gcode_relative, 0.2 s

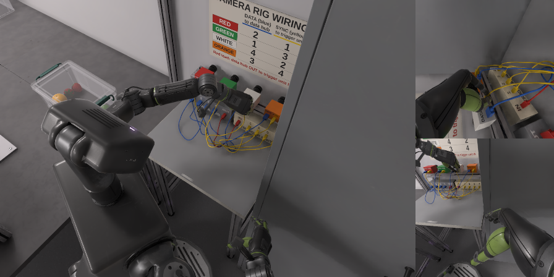R 311 -145 136, -14 61 -78, 98 22 0, 96, tips 15 -12 123, 21 106 124, 4 106 125, -13 107 122, -28 104 102. L 599 240 177, 57 22 -79, -36 93 -1, 0, tips 16 -38 124, 16 -55 125, 6 -43 73, -10 -40 65, -21 -39 59. Base. Camera 61 -356 1085, 30 50 -81, 85 -53 -1

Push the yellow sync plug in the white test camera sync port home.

T1 G91 G1 X-0.3 Y-0.1 Z0.0
T2 G91 G1 X5.2 Y4.3 Z-0.4 A0.2 B-0.4 C-1.8 S0.0
T2 M100 (thumb) 0.0 -1.5 0.4
T2 M100 (index) -0.1 1.5 0.5
T2 M100 (middle) 0.0 0.0 -0.9
T2 M100 (ring) -0.3 0.0 -1.0
T2 M100 (little) 0.9 0.0 -1.1
